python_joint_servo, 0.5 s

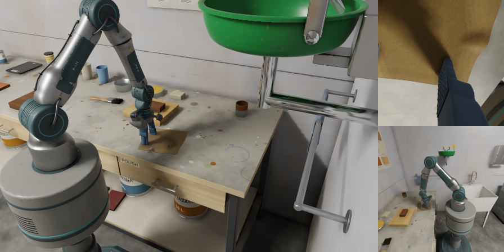R joints 17 38 126 -8 23 -107, 405 -128 873, -13 -2 -99, -98 -13 13, 76. Torso joints 247. Camera -494 -837 1668, 75 39 -53, 45 -89 -2
arm.servo_j([0.295, 0.659, 2.202, -0.141, 0.399, -1.866])
arm.gripper.move(0.076)
torso.move(0.247)

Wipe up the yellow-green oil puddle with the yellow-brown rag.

arm.servo_j([0.226, 0.663, 2.224, -0.123, 0.388, -1.797])
arm.gripper.move(0.075)
